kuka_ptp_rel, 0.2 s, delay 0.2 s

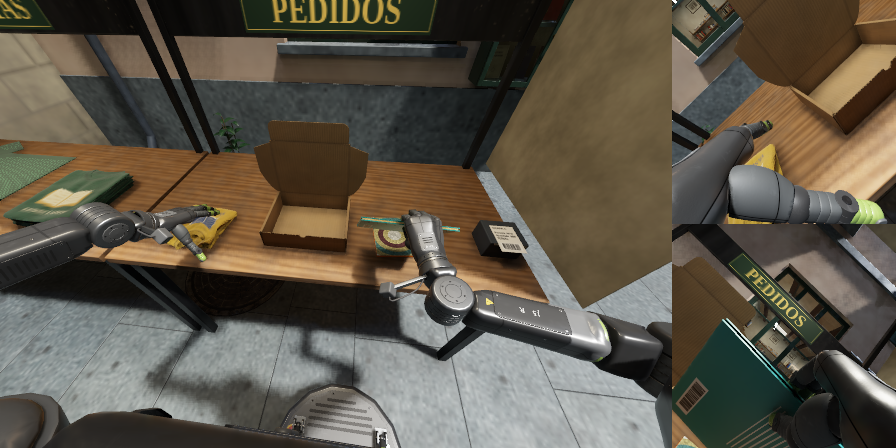R joints 52 49 -85 127 -36 -68 86, 490 -123 1045, 81 4 -59, 57 21 79, 2, tips 16 38 124, 19 57 126, 3 54 126, -12 52 121, -27 53 109. L joints 64 89 -81 106 74 -29 15, 442 447 976, 13 -2 -99, -98 17 -14, 96, tips 80 10 105, 25 -136 106, 4 -143 111, -22 -144 99, -36 -119 90. Torso joints 370. Base. Camera 73 11 1463, 69 8 -72, 11 -99 0

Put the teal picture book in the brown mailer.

R: PTP_REL {A1 -0.06, A2 0.15, A3 0.04, A4 0.12, A5 -0.02, A6 0.04, A7 0.02}
R: GRIP(0.0)
R: SET_thumb({thumb_x -2.2, thumb_y -0.5, thumb_z 0.8})
L: PTP_REL {A1 0.01, A2 0.00, A3 0.01, A4 0.04, A5 -0.07, A6 -0.03, A7 0.07}
L: GRIP(95.5)
